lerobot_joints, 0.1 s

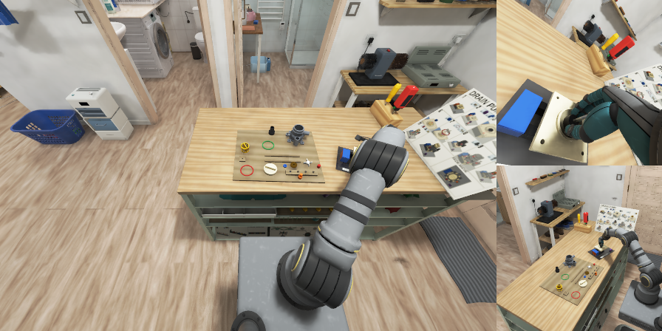R joints 30 48 -15 71 19 26 -10, 536 -381 80, 0 0 -100, 75 -66 0, 16, tips 13 24 105, 20 53 105, 6 52 106. Torso joints 594. Base. Head 0 53. Camera 14 158 678, 60 0 -80, 0 -100 0
{"j1.pos": 30.4, "j2.pos": 48.3, "j3.pos": -14.7, "j4.pos": 71.2, "j5.pos": 19.1, "j6.pos": 25.5, "j7.pos": -9.8, "grip.pos": 19, "thumb_x.pos": 13.3, "thumb_y.pos": 24.3, "thumb_z.pos": 104.7, "index_x.pos": 19.7, "index_y.pos": 52.7, "index_z.pos": 104.8, "middle_x.pos": 5.8, "middle_y.pos": 52.3, "middle_z.pos": 105.5, "t1.pos": 594.1, "forward.pos": 0.0, "left.pos": 0.0, "turn_left.pos": 0.0, "pan.pos": -0.1, "tilt.pos": 52.9}

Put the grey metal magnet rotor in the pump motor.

{"j1.pos": 30.4, "j2.pos": 49.0, "j3.pos": -14.6, "j4.pos": 71.0, "j5.pos": 19.2, "j6.pos": 25.0, "j7.pos": -9.8, "grip.pos": 1, "thumb_x.pos": 14.3, "thumb_y.pos": 34.3, "thumb_z.pos": 102.3, "index_x.pos": 18.8, "index_y.pos": 47.7, "index_z.pos": 103.2, "middle_x.pos": 5.7, "middle_y.pos": 47.5, "middle_z.pos": 103.7, "t1.pos": 594.1, "forward.pos": 0.0, "left.pos": 0.0, "turn_left.pos": 0.0, "pan.pos": 0.1, "tilt.pos": 52.9}
